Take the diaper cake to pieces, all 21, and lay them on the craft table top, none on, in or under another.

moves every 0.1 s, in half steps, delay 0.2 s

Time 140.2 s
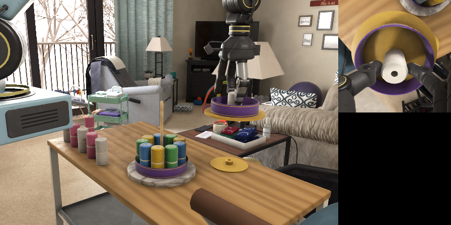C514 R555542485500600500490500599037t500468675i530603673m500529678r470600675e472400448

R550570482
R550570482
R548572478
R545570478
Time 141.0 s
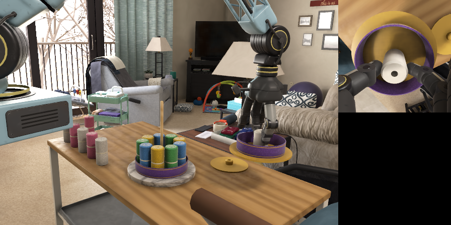C514 R575570477500600500490500599037t500468675i530603673m500529678r470600675e496420450

R508568496
R503562500
R503554500
R502544501
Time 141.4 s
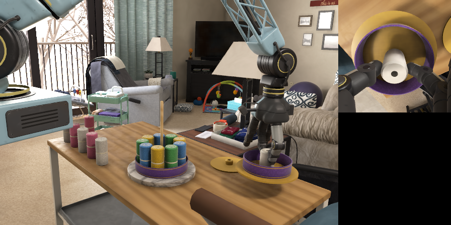C514 R579585476500600500490500599037t500468675i530603673m500529678r470600675e505431450

R500534500
R499524502
R500518500
R500510500
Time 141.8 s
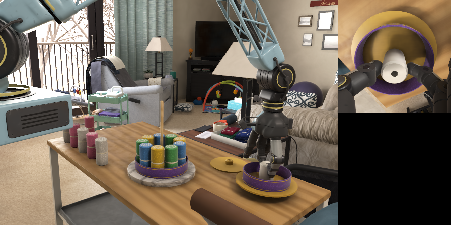C514 R580594476500600500490500599037t500468675i530603673m500529678r470600675e508437451

hold
hold
hold
hold
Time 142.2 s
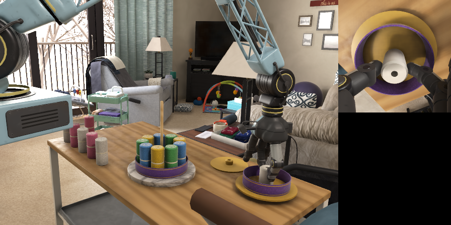C514 R580597476500600500490500599037t500468675i530603673m500529678r470600675e509438452

R500502500
R500504500
R500506500
R500506500
R497506500
R499506502
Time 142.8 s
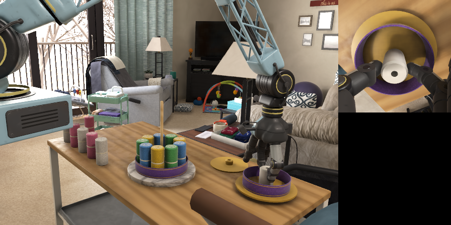C514 R580598476500600500490500599037t500468675i530603673m500529678r470600675e510439452

R500506500
R500506500
R498508499
R497508500
